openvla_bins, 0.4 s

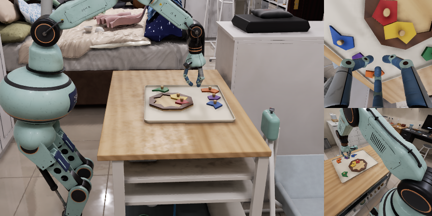R 159 -118 1788, 5 90 43, -48 -35 80, 25, tips 0 -21 146, 18 10 147, -18 10 146. Base. Camera 661, 1 -92 -39

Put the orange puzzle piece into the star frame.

147 120 150 132 178 145 46 128 128 128 128 128 128 128 128 128 128 128 128
